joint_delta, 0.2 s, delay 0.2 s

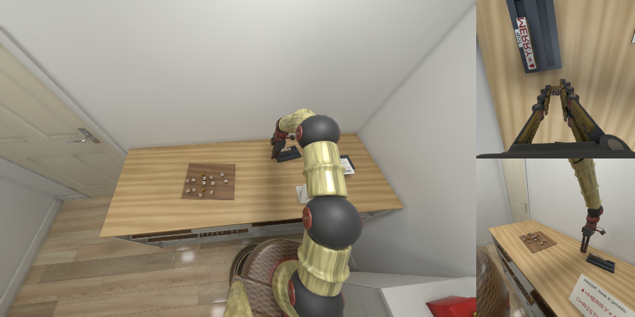R joints -12 42 28 67 1 43 -103, 707 141 933, -1 0 -100, -91 -41 1, 19. Torso joints 355. Base. Camera 49 213 1833, 53 14 -84, 26 -96 0

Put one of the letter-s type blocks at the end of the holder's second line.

R546549480450492515390494 B500500500
